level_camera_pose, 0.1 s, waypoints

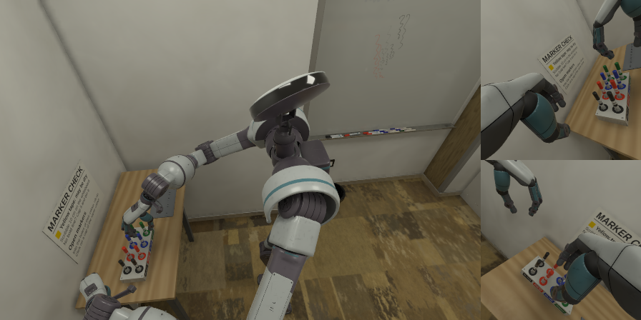R -490 1000 619, -2 100 -4, -94 -3 -33, 50, tips 21 23 153, 34 93 155, 9 93 154. L -574 1007 363, -25 95 17, 73 30 -62, 40, tips 21 -28 153, 34 -88 154, 9 -88 154. Base. Camera 2056, -3 69 72, 100 5 0
R378750405498600496406497467050t500500500i500500500m500500500 L356752341475595517573530438040t500500500i500500500m500500500 B500500500

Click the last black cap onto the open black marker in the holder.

R385748411499600497406498467051 L357752341475595517573530438040i500501500m500501500 B499500500
